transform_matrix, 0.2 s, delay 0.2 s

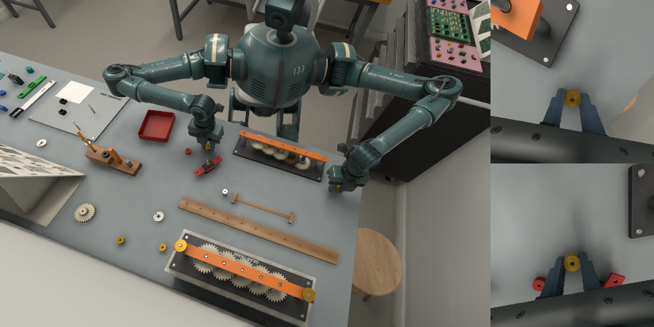R 285 -233 25, 0 0 -100, 27 96 0, 23. L 432 223 30, 0 0 -100, 3 100 0, 25. Base. Camera 791 -119 785, -50 3 -86, -3 100 5
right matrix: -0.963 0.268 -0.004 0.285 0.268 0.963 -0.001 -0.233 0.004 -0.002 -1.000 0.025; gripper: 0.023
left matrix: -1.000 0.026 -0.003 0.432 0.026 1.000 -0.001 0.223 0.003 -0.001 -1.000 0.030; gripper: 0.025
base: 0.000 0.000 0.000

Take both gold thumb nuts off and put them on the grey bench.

right matrix: -0.956 0.292 0.000 0.284 0.292 0.956 -0.001 -0.233 0.000 -0.001 -1.000 0.014; gripper: 0.044
left matrix: -0.999 0.053 -0.001 0.433 0.053 0.999 0.000 0.222 0.000 0.000 -1.000 0.018; gripper: 0.044
